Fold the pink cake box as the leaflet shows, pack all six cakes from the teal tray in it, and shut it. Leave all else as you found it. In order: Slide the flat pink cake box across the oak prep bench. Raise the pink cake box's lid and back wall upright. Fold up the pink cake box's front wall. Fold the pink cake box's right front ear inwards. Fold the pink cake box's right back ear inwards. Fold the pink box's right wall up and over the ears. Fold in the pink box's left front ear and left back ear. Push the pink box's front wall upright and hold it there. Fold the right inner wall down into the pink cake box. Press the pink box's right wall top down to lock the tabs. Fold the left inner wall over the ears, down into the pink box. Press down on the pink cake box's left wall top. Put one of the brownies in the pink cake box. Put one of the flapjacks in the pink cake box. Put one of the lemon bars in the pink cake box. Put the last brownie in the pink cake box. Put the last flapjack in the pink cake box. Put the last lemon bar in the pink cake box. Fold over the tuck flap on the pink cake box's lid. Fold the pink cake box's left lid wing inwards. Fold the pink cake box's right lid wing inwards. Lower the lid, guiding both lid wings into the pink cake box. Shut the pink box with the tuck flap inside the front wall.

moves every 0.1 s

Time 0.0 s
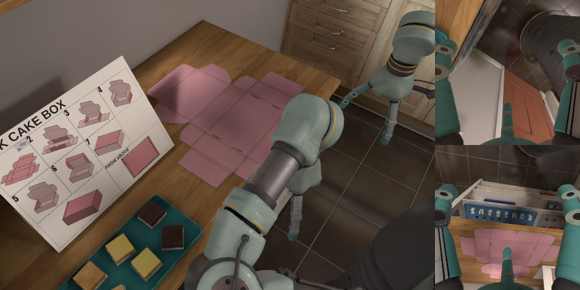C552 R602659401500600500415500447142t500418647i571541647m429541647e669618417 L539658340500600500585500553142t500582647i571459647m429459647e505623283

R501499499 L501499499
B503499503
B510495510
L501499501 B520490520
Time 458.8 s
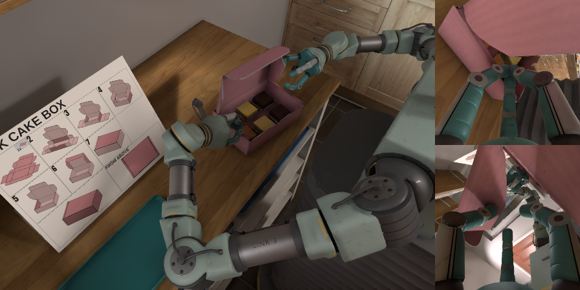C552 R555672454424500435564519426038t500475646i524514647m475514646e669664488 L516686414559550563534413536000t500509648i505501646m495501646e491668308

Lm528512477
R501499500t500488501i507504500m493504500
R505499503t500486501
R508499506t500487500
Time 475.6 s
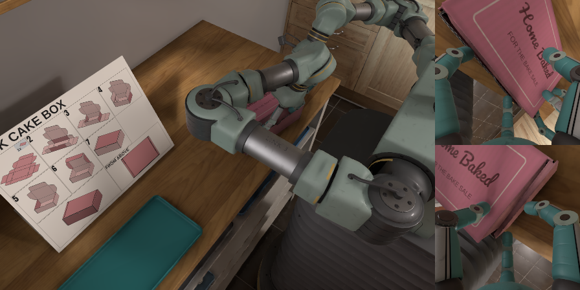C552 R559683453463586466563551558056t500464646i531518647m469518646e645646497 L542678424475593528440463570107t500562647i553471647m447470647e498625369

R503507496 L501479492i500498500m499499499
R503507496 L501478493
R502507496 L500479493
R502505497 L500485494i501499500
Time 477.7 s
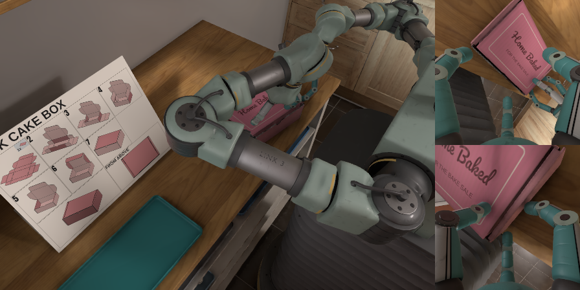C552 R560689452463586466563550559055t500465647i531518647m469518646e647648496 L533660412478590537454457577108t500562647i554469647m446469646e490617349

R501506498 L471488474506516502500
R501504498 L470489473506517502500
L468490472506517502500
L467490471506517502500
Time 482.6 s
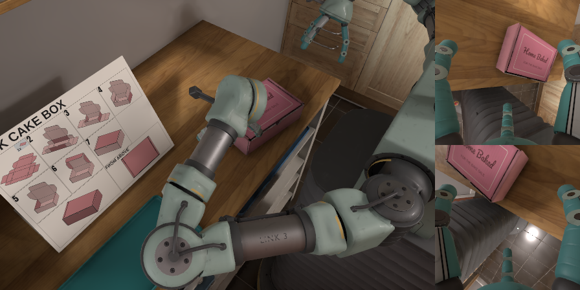C552 R576657469463587466563550559142t500417647i571541646m429541646e662633495 L508654392494582557491443581142t500582647i570459646m429459646e486629298

hold
hold
hold
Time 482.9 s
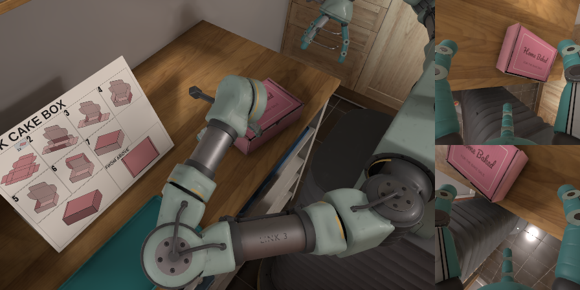C552 R576657469463587466563550559142t500417647i571541646m429541646e662633495 L508654392494582557491443581142t500582647i570459646m429459646e486629298

hold
hold
hold
hold
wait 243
done
